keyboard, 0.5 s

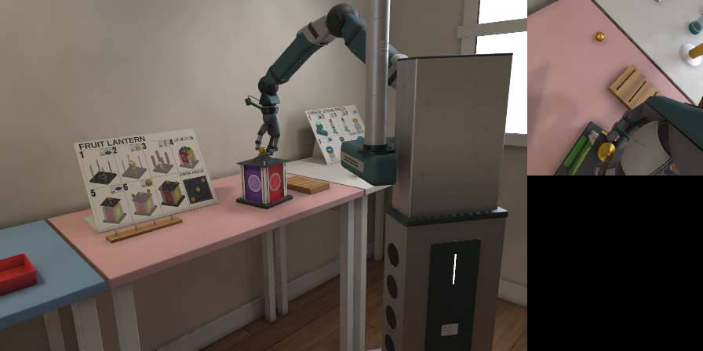R -17 260 1462, -45 80 -40, 61 60 52, 29, tips 15 25 124, 21 69 125, 4 69 125. Base. Camera 437, -1 24 97, 100 4 0

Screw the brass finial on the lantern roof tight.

> a6 q54
